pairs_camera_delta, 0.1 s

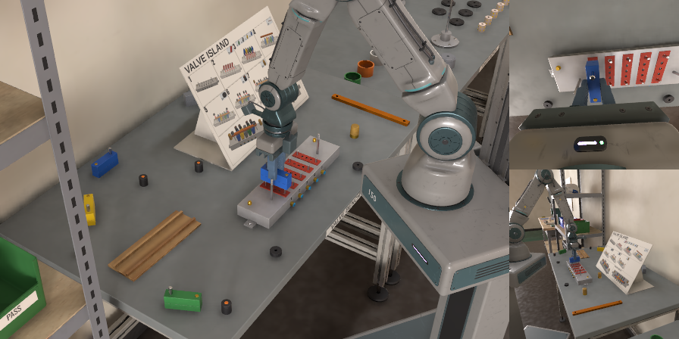R 52 4 1712, -1 79 61, 55 -51 66, 21. Base. Camera 1148, 0 -79 -62

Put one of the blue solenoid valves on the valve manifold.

position x=-1 y=+5 z=+5 grip=-21 | base forward=+0 left=+0 turn_left=+0.0
